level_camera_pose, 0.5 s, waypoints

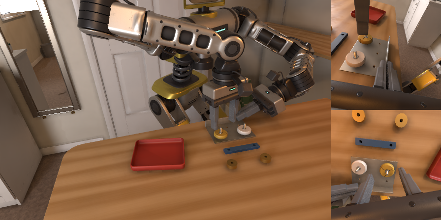R 131 346 504, 0 100 0, -88 0 -48, 54. L 202 387 586, -88 45 -14, -15 0 99, 3. Base. Camera 1189, -5 51 86, 100 9 0
R533586376500600500412500452054 L550597397412545486485500599003 B500500500

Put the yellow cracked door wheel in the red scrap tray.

R532589378500600500402500479054 L550597396412546487485500599000
